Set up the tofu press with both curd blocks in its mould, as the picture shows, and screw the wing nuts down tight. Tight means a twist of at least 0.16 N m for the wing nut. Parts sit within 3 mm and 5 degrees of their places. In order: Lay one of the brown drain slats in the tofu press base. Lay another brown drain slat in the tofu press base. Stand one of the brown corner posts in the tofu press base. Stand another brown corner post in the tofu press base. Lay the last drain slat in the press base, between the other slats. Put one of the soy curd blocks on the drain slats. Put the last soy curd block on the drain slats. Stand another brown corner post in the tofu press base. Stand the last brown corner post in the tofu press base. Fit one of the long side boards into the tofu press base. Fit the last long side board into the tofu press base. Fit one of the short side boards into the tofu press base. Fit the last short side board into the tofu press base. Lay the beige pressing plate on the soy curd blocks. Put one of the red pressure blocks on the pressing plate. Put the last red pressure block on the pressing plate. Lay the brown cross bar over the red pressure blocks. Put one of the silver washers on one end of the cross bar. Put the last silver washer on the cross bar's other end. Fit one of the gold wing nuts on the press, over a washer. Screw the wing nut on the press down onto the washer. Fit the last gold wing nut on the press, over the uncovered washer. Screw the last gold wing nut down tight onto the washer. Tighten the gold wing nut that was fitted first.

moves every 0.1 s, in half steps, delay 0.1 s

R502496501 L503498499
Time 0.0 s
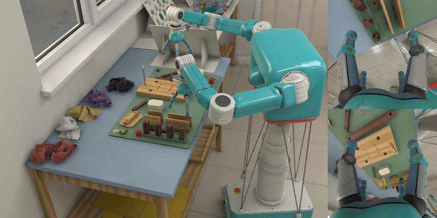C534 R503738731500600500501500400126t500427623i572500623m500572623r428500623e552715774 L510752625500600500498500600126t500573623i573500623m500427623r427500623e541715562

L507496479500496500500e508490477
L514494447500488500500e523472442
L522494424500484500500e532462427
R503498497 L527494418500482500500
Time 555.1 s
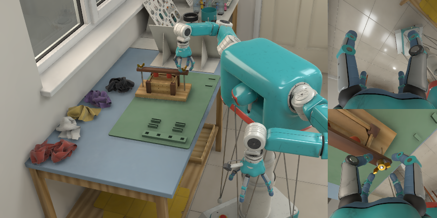C534 R512758725501600500594499467058t500464623i536500624m500536623r464500624e567724765 L558750495500600500416500555126t500573623i573500623m500427623r427500623e629699482

R500498500499438502500
hold
hold
hold
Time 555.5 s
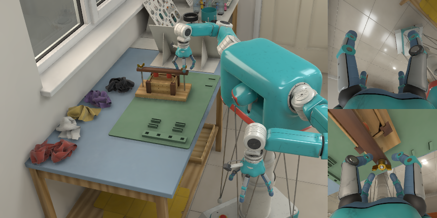C534 R512758725500600500600500494058t500464623i536500624m500536623r464500624e568726765 L558750495500600500416500555126t500573623i573500623m500427623r427500623e629699482

hold
Rt500505500i495500500m500496500r505500500
Rt500512500i487500500m500488500r513500500
R500498500t500513500i487500500m500488500
Ri491500500m500488500r512500500
R500498500t500506499i494500499m500494499r507500499
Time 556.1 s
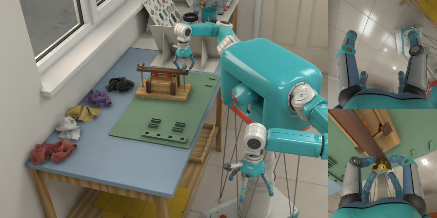C534 R512758724500600500600500494037t500476623i525500624m500526623r474500624e568726765 L558750495500600500416500555126t500573623i573500623m500427623r427500623e629699482

Rt500502499m500498499r503500499
Rt500505498i491500497m500494498r507500497
R500498500t500501500i499500500m500498500r501500500
R500498500500508500500t500502500i496500499m500496499r504500499
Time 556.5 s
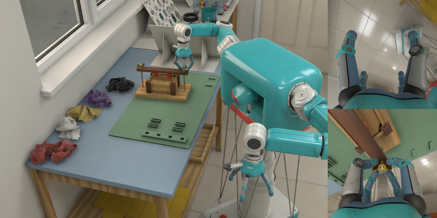C534 R511758724500600500600500494026t500481622i518500622m500520622r481500622e568726765 L558750495500600500416500555126t500573623i573500623m500427623r427500623e629699482

R500498500500546500500t500505498i493500497m500493497r508500497
R500496500500588500500t500499501i502500501m500501501r498500501
R502496501500606500500e502486501
R502496501500610500500i505500502r494500502
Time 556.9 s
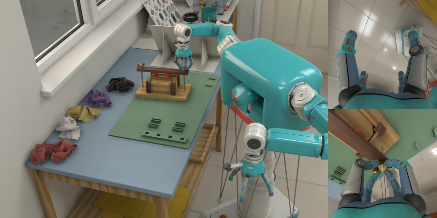C534 R511759724500600499587500451021t500482622i517500622m500517622r484500622e568724765 L558750495500600500416500555126t500573623i573500623m500427623r427500623e629700482

R502496501500612500500i504500501r496500501
R500496500500612500500r497500501
R500498500500612500500
R500498500500612500500
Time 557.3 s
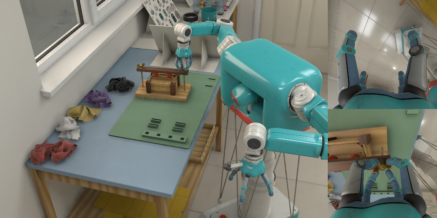C534 R511758724499600500523500403027t500480623i521500623m500520623r479500623e568723766 L558750495500600500416500555126t500573623i573500623m500427623r427500623e629700482

R500498500500612500500
R500498500500610500500
R502498501498610499500e504486500
R502496501498612499500
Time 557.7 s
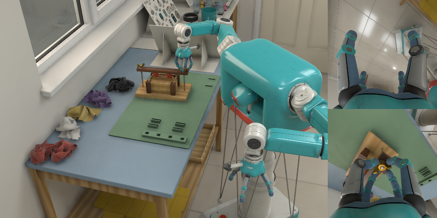C534 R511759724500600500443500418027t500480623i521500623m500520623r478500624e569721766 L558750495500600500416500555126t500573623i573500623m500427623r427500623e629700482

R502498501500612500500i499500500r501500500
R502498501500612500500
R502496501500612500500
R502496501500612500500r501500499
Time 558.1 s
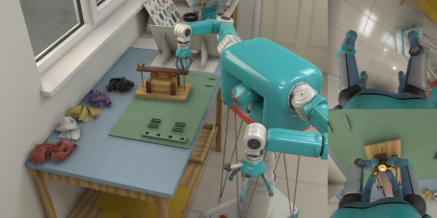C534 R511759724500600500401500488027t500480623i521500624m500520623r478500624e569719766 L558750495500600500416500555126t500573623i573500623m500427623r427500623e629699482

R500498500500612500500r501500499e494516498
R500498500500610500500r501500499
R500498500500610500500
R503496499500612500500r502500500
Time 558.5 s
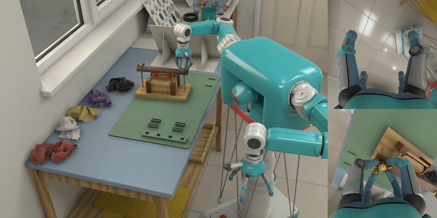C534 R511759724500600500424500565027t500480623i521500624m500520623r479500623e569721766 L558750495500600500416500555126t500573623i573500623m500427623r427500623e629698482

R501496498500612500500i499500499
R502496501500612500500
R502496501500612500500
R500498500500604500500i499500500
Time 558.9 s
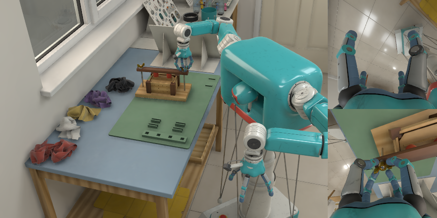C534 R511759724500600500498500600027t500480623i521500623m500520623r480500623e569720766 L558750495500600500416500555126t500573623i573500623m500427623r427500623e629698482

R500498500500564500500r501500499
R502496501500524500500
hold
Ri498500500
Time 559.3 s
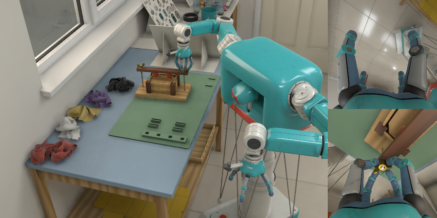C534 R511759724501600500537500593027t500480623i521500623m500520623r480500623e569720766 L558750495500600500416500555126t500573623i573500623m500427623r427500623e629698482

Rt500496500i502500500m500504500r497500500
Rt500487500i512500499m500513500r487500500
Rt500485500i518500499m500515500r481500500
Ri517500499r486500500
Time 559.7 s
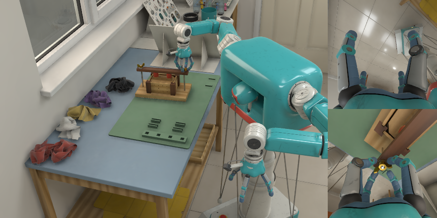C534 R511759724501600500537500593046t500469624i530500623m500529623r471500623e569720766 L558750495500600500416500555126t500573623i573500623m500427623r427500623e629698482

Ri508500500r493500500
Ri501500500r499500500
hold
Ri498500500
R500498500500492500500
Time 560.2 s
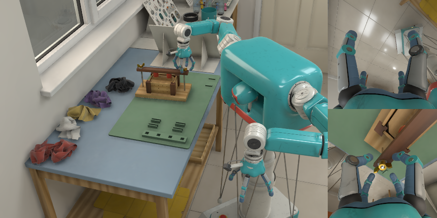C534 R511759724501600500537500593058t500464623i537500623m500536623r464500623e569720766 L558750495500600500416500555126t500573623i573500623m500427623r427500623e629698482

R500498500500456500500
R498498499500418500500
R500496500500400500500
R500496500499396502500
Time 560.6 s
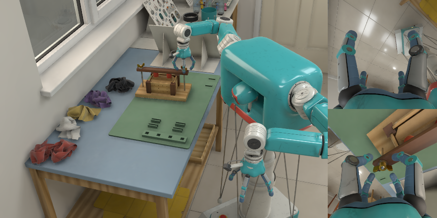C534 R511759724501600500486500599058t500464623i536500623m500536623r464500623e568721766 L558750495500600500416500555126t500573623i573500623m500427623r427500623e629698482

R500496500499396502500
R502496501500396500500
R502498501500396500500
R502498501500396500500
